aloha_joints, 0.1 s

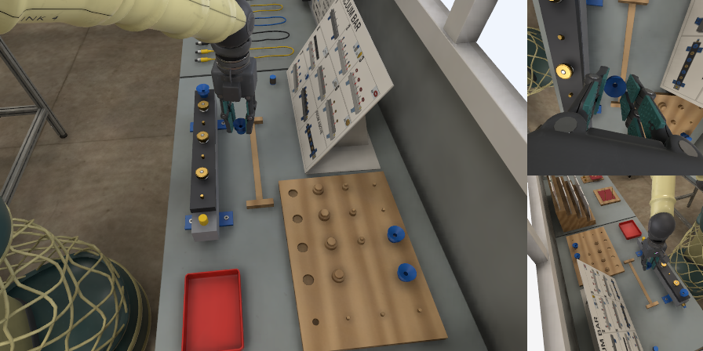R joints 142 24 28 105 -44 -55 -12, 731 -184 137, 0 0 -100, 77 -64 0, 30. Torso joints 530. Camera 485 -692 668, 31 52 -80, 84 -54 -3
[2.473, 0.421, 0.481, 1.826, -0.773, -0.965, -0.206, 0.27, 0.530]

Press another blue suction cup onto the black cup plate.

[2.493, 0.376, 0.522, 1.877, -0.757, -0.947, -0.147, 0.00, 0.530]
